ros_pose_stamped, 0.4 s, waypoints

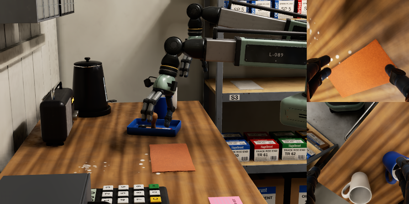R 618 126 1063, 0 0 -100, 0 100 0, 126, tips 0 -75 146, 12 74 147, -12 74 147. L 434 568 977, -3 38 -92, 6 -92 -38, 94, tips 0 56 146, 12 -55 147, -12 -55 146. Camera -524 1639 1365, 66 -72 -22, -74 -67 -1
right_pose: {position: {x: 0.6181, y: 0.1255, z: 1.0629}, orientation: {x: 0.000, y: 1.000, z: -0.001, w: 0.000}}
right_gripper: {position: 0.1261}
right_thumb: {thumb_x: 0.0000, thumb_y: -0.0749, thumb_z: 0.1456}
right_index: {index_x: 0.0115, index_y: 0.0736, index_z: 0.1467}
right_middle: {middle_x: -0.0115, middle_y: 0.0736, middle_z: 0.1467}
left_pose: {position: {x: 0.4340, y: 0.5675, z: 0.9768}, orientation: {x: -0.980, y: -0.032, z: 0.009, w: 0.194}}
left_gripper: {position: 0.0937}
left_thumb: {thumb_x: 0.0000, thumb_y: 0.0560, thumb_z: 0.1455}
left_index: {index_x: 0.0115, index_y: -0.0550, index_z: 0.1470}
left_middle: {middle_x: -0.0115, middle_y: -0.0545, middle_z: 0.1465}

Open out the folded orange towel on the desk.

right_pose: {position: {x: 0.6181, y: 0.1252, z: 1.0630}, orientation: {x: 0.000, y: 1.000, z: 0.000, w: 0.000}}
left_pose: {position: {x: 0.3940, y: 0.5936, z: 0.9541}, orientation: {x: -0.978, y: 0.185, z: 0.033, w: 0.091}}
left_gripper: {position: 0.0938}
left_thumb: {thumb_x: 0.0000, thumb_y: 0.0562, thumb_z: 0.1455}
left_index: {index_x: 0.0115, index_y: -0.0553, index_z: 0.1469}
left_middle: {middle_x: -0.0115, middle_y: -0.0549, middle_z: 0.1464}
